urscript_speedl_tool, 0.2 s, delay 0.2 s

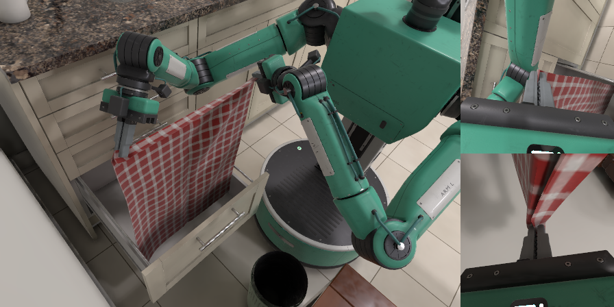R -177 527 428, -16 76 -63, 90 -15 -42, 2. L 130 505 702, -35 52 78, 49 81 -32, 2. Camera 1353, 8 76 64, 99 -11 0

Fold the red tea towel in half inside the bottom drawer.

speedl(in_tool([-0.009, 0.126, 0.059, 0.00, 0.00, 0.00]), a=5) # right
rq_move(255) # right
speedl(in_tool([0.024, 0.093, -0.102, 0.00, 0.00, 0.00]), a=5) # left
rq_move(255) # left
